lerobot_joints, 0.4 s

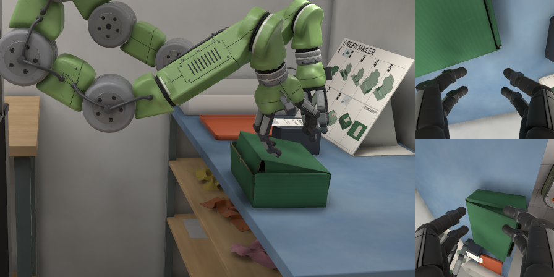R joints 3 -22 71 76 61 -126 -136, 536 -148 157, 38 26 -89, -92 -2 -40, 60, tips 18 -38 147, 18 38 146, -18 38 147, -18 -38 146. L joints -12 34 18 66 132 134 32, 658 73 132, 20 -7 -98, 34 94 1, 59, tips 19 38 147, 18 -38 146, -18 -38 147, -18 38 146. Torso joints 744. Base. Camera 162 -1470 531, 15 95 -27, 99 -14 5
{"right_j1.pos": 2.6, "right_j2.pos": -22.3, "right_j3.pos": 70.7, "right_j4.pos": 75.7, "right_j5.pos": 61.0, "right_j6.pos": -126.0, "right_j7.pos": -135.9, "right_grip.pos": 48, "right_thumb_x.pos": 18.3, "right_thumb_y.pos": -37.8, "right_thumb_z.pos": 146.8, "right_index_x.pos": 18.4, "right_index_y.pos": 38.1, "right_index_z.pos": 146.2, "right_middle_x.pos": -18.4, "right_middle_y.pos": 38.5, "right_middle_z.pos": 146.6, "right_ring_x.pos": -18.4, "right_ring_y.pos": -37.7, "right_ring_z.pos": 146.3, "left_j1.pos": -11.6, "left_j2.pos": 34.3, "left_j3.pos": 17.9, "left_j4.pos": 66.0, "left_j5.pos": 131.8, "left_j6.pos": 134.1, "left_j7.pos": 32.4, "left_grip.pos": 47, "left_thumb_x.pos": 18.5, "left_thumb_y.pos": 37.8, "left_thumb_z.pos": 146.6, "left_index_x.pos": 18.4, "left_index_y.pos": -37.6, "left_index_z.pos": 146.2, "left_middle_x.pos": -18.4, "left_middle_y.pos": -37.8, "left_middle_z.pos": 146.7, "left_ring_x.pos": -18.4, "left_ring_y.pos": 37.5, "left_ring_z.pos": 146.4, "t1.pos": 743.6, "forward.pos": 0.0, "left.pos": 0.0, "turn_left.pos": 0.0}

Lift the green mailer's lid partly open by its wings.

{"right_j1.pos": 7.9, "right_j2.pos": -21.1, "right_j3.pos": 64.6, "right_j4.pos": 75.2, "right_j5.pos": 62.6, "right_j6.pos": -120.5, "right_j7.pos": -145.1, "right_grip.pos": 48, "right_thumb_x.pos": 18.2, "right_thumb_y.pos": -37.7, "right_thumb_z.pos": 146.1, "right_index_x.pos": 18.4, "right_index_y.pos": 38.2, "right_index_z.pos": 146.1, "right_middle_x.pos": -18.4, "right_middle_y.pos": 38.0, "right_middle_z.pos": 146.6, "right_ring_x.pos": -18.4, "right_ring_y.pos": -37.4, "right_ring_z.pos": 146.3, "left_j1.pos": -7.0, "left_j2.pos": 24.3, "left_j3.pos": 26.7, "left_j4.pos": 73.3, "left_j5.pos": 131.1, "left_j6.pos": 140.2, "left_j7.pos": 7.4, "left_grip.pos": 48, "left_thumb_x.pos": 18.5, "left_thumb_y.pos": 38.0, "left_thumb_z.pos": 146.6, "left_index_x.pos": 18.4, "left_index_y.pos": -37.8, "left_index_z.pos": 146.3, "left_middle_x.pos": -18.4, "left_middle_y.pos": -38.2, "left_middle_z.pos": 146.7, "left_ring_x.pos": -18.4, "left_ring_y.pos": 37.3, "left_ring_z.pos": 146.3, "t1.pos": 743.6, "forward.pos": 0.1, "left.pos": 0.0, "turn_left.pos": 0.0}
